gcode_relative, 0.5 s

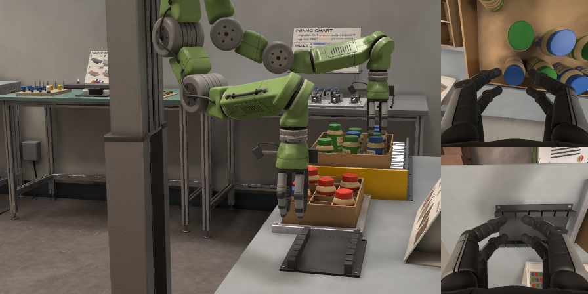R 363 -441 62, 0 -1 -100, 9 100 -1, 24, tips 19 -20 146, 18 20 146, -18 20 146, -18 -20 147. L 576 253 129, 0 0 -100, -3 100 0, 44, tips 19 30 146, 18 -30 147, -18 -30 146, -18 30 147. Base. Camera 454 -1881 474, -17 97 -19, 99 17 -1

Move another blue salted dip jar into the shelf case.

T1 G91 G1 X0.0 Y0.0 Z0.0 A0.0 B0.0 C0.0 S24.2
T2 G91 G1 X0.1 Y-0.6 Z-25.5 A0.0 B0.0 C0.0 S32.5
T2 M100 (thumb) -0.2 -6.4 -0.2
T2 M100 (index) 0.0 6.1 0.0
T2 M100 (middle) 0.0 4.0 0.0
T2 M100 (ring) 0.0 -6.6 0.4
